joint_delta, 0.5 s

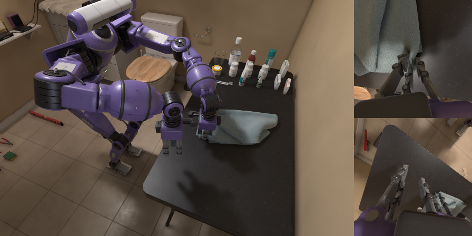R joints 145 84 -119 100 -72 71 17, 611 -290 141, 0 0 -100, -34 94 0, 38. L joints 125 23 -96 50 101 -82 68, 698 -79 27, -3 12 -99, 26 -96 -12, 14. Torso joints 304. Camera 811 -735 833, -26 64 -72, 93 38 0

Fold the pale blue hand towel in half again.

R500500500499500500500500 L496516501521499501504494
